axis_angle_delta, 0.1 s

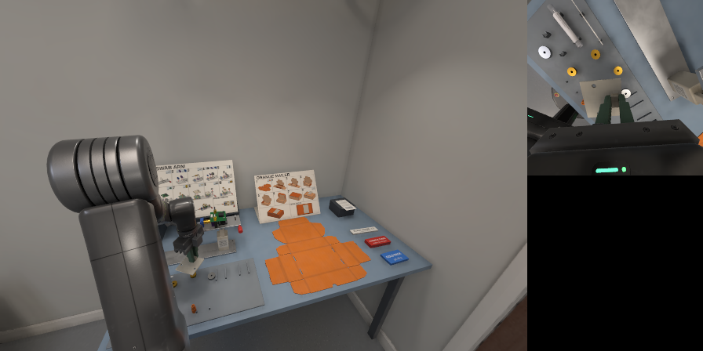R 469 -162 138, 0 0 -100, 57 -82 0, 13. Camera -97 -59 707, 71 -58 -40, -63 -78 0

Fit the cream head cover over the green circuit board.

position: 1.0 -1.9 3.4; rotation: -0.04 0.04 -1.00 9.5; gripper: 0.0
